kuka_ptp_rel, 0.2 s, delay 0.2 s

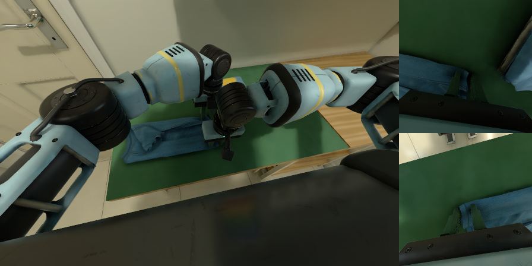R joints 116 38 -94 127 74 -83 91, 411 -112 15, 11 7 -99, 0 100 7, 25. L joints 117 -15 -91 50 89 -93 -115, 530 -110 15, -10 7 -99, 0 -100 -7, 23. Torso joints 306. Base. Camera 212 -14 431, 51 -11 -85, -20 -98 0

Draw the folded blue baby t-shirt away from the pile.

R: PTP_REL {A1 -0.02, A2 -0.72, A3 -0.08, A4 -0.20, A5 -0.08, A6 -0.36, A7 0.45}
R: GRIP(12.5)
L: PTP_REL {A1 -0.01, A2 0.36, A3 0.04, A4 0.44, A5 -0.04, A6 -0.03, A7 0.08}
L: GRIP(13.1)
